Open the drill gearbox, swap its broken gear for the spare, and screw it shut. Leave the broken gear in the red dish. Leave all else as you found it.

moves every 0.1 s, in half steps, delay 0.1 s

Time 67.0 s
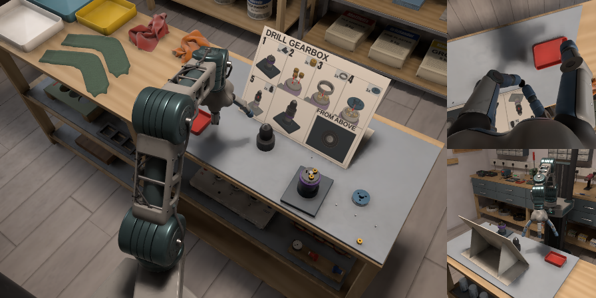C554 R478727459497597524508476597011t500485656i601500654m500515656r399500654e461639378

R432558562511484497500
R433560560511484497500
R439556557509486496500
R458548540509490496500
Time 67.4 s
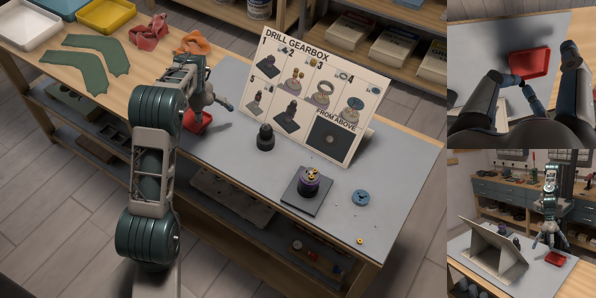C554 R462739473496595530495470595011t500485656i601500654m500515656r399500654e455647389

R479536520506494497500
R494518506
R499504502502498501500
hold
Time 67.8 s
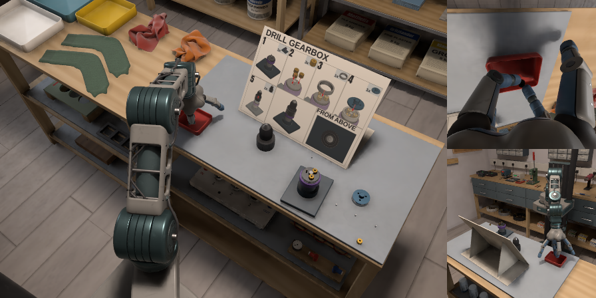C554 R456747479496594533489466594011t500485656i601500654m500515656r399500654e452652394

R503500499
hold
hold
R504512500
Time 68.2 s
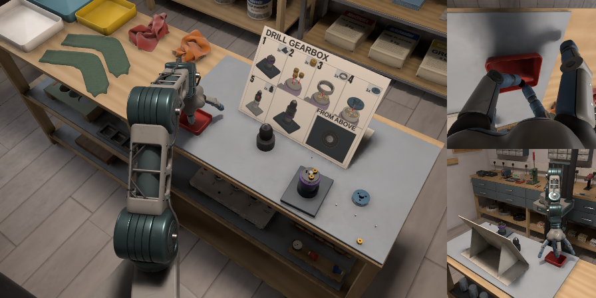C554 R456747479496594534489466593011t500485656i601500654m500515656r399500654e452652394

R506524501
R505530503
R503526502t500502499i501500500m500497499r499500500
R503516499t500501500i501500500m500499500
